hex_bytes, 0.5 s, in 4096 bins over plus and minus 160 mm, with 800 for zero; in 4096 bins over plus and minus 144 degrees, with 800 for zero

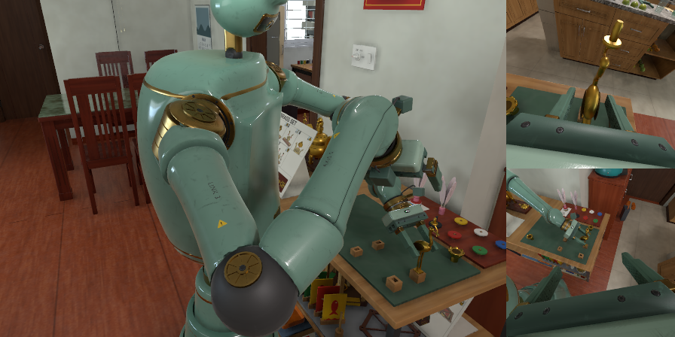R 273 304 613, 55 69 48, 77 -20 -60, 110. L 450 609 808, 33 55 -77, -92 0 -39, 55. Base. Camera 720, 0 41 91, 100 1 0

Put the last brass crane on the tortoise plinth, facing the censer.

8008008008008008000007F47FF8378008008007F1800800800
